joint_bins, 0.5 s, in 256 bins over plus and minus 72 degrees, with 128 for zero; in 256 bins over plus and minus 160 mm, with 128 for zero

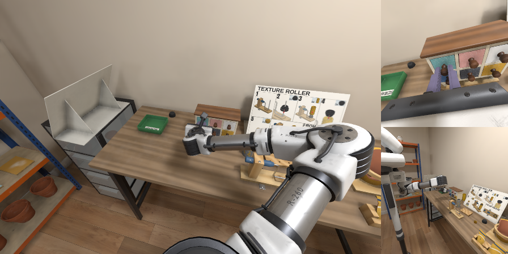R joints 49 107 -111 127 15 -71 -68, 819 53 138, 94 -5 -34, -5 -100 0, 17. Torso joints 643. Base. Camera 253 14 603, 75 12 -65, 16 -99 0

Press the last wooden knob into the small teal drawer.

127 128 128 125 129 130 127 0 128 128 128 128
